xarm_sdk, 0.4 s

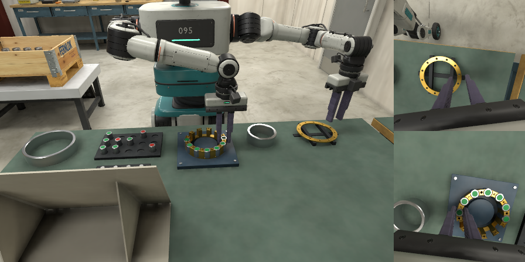R 363 123 904, 0 0 -100, 3 -100 0, 21. L 277 546 928, 0 0 -100, -28 96 0, 34. Base. Camera 1078 24 1405, -84 1 -55, 2 100 -2
right.set_servo_cartesian([362.7, 123.5, 904.0, -179.9, 0.0, 1.8])
right.set_gripper_position(138)
left.set_servo_cartesian([276.7, 545.8, 927.5, -179.8, 0.0, -163.6])
left.set_gripper_position(226)
base.move(0.0, 0.0, 0.0)

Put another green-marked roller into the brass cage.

right.set_servo_cartesian([362.7, 122.5, 903.0, -180.0, 0.0, 1.8])
right.set_gripper_position(238)
left.set_servo_cartesian([276.7, 545.8, 927.6, -179.8, 0.0, -163.6])
base.move(-0.1, 0.0, 0.0)
